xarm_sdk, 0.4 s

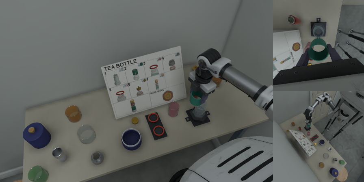R 612 -284 205, 0 0 -100, -99 -17 0, 58. Base. Camera 199 126 951, 59 -18 -79, -36 -93 -6
arm.set_servo_cartesian([612.0, -283.7, 205.4, 179.8, 0.2, -80.4])
arm.set_gripper_position(449)
base.move(0.0, 0.0, 0.0)

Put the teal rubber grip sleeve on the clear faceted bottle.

arm.set_servo_cartesian([613.1, -324.4, 185.1, 180.1, -0.3, -83.7])
arm.set_gripper_position(402)
base.move(0.1, 0.0, 0.0)
